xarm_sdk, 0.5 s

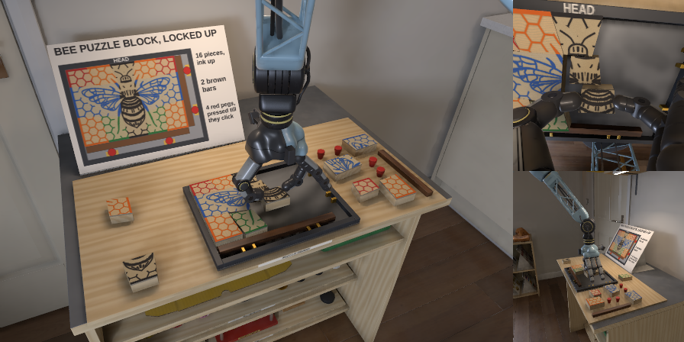R 695 -83 44, 0 -1 -100, -31 -95 1, 43, tips 0 -36 158, 30 116 164, 0 30 160, -30 113 166. Camera 263 371 591, 58 -54 -62, -68 -74 1
arm.set_servo_cartesian([695.1, -83.5, 43.8, 179.4, -0.3, -18.0])
arm.set_gripper_position(239)
arm.move_thumb(0.0, -35.6, 158.3)
arm.move_index(30.3, 116.3, 164.3)
arm.move_middle(0.0, 30.4, 160.0)
arm.move_ring(-30.3, 112.9, 166.3)

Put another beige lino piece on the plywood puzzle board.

arm.set_servo_cartesian([704.4, -104.5, 88.6, 179.4, -0.2, -18.0])
arm.set_gripper_position(157)
arm.move_thumb(0.0, -27.1, 154.3)
arm.move_index(30.3, 112.6, 166.7)
arm.move_middle(0.0, 16.5, 154.5)
arm.move_ring(-30.3, 106.8, 170.5)
